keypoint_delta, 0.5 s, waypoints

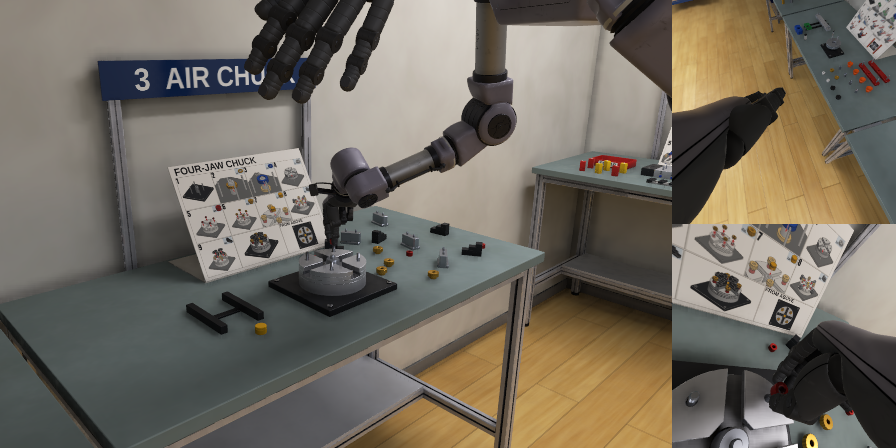R -6 453 1333, 0 100 1, -22 -1 98, 11, tips 14 31 125, 21 57 126, 5 58 125, -12 43 56, -28 40 51. L 8 8 533, -6 87 50, 64 -35 69, 29, tips 55 -104 74, 30 -143 97, 5 -154 102, -20 -144 98, -44 -120 88. Base. Camera 1410, 0 30 95, 100 -1 0

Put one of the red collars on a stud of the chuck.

R501520499497499510502499489t501514496i499493498m500494497r500499500l500500500 L500500500497502497503499503t500500500i500500501m500500500r500500500l499498497 B500500500
